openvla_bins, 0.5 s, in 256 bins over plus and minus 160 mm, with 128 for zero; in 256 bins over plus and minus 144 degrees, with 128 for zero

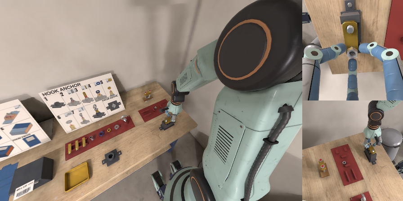R 137 106 668, 0 66 75, 10 -75 66, 28, tips 0 -22 147, 19 11 147, -20 11 147. Base. Camera 675, 0 -66 -75

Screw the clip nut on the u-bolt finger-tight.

129 128 128 128 93 88 50 128 128 128 128 128 128 128 128 128 128 128 128
